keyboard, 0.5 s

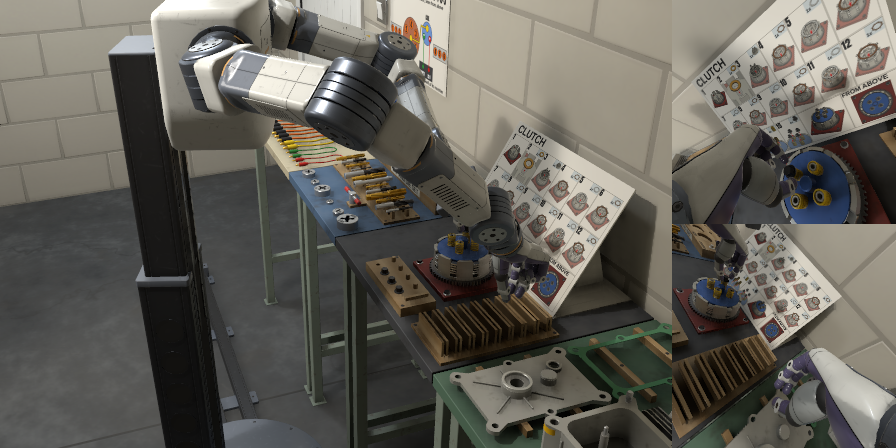R 292 725 1112, 1 100 0, 72 -1 69, 10, tips 15 34 124, 23 59 125, 6 59 126, -10 40 66, -21 39 59. L 271 767 1450, 0 100 -1, -82 -1 -57, 12, tips 14 -28 124, 15 -66 126, 7 -44 74, -10 -40 66, -21 -39 59. Base. Camera 1746, -1 46 89, 100 2 0

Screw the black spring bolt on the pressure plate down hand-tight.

L> f1 s1 q48 x12 thumb 0 -9 0 index 0 8 0
